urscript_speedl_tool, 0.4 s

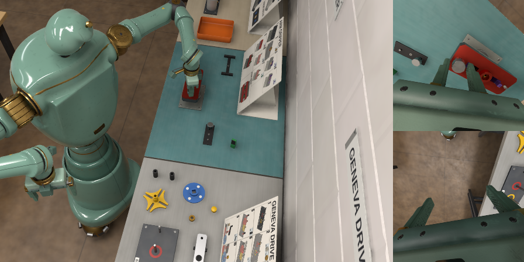R -410 1129 536, 0 100 0, 98 0 18, 110. L 23 1271 1118, 0 100 0, -18 0 98, 35. Base. Camera 1407, 3 82 58, 100 -4 0

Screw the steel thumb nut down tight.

speedl(in_tool([0.000, 0.000, 0.000, 0.00, 0.00, 0.00]), a=5) # right
rq_move(0) # right
speedl(in_tool([0.001, 0.000, 0.000, 0.01, 0.00, 1.96]), a=5) # left
rq_move(255) # left
set_base([0.000, 0.000, 0.000])
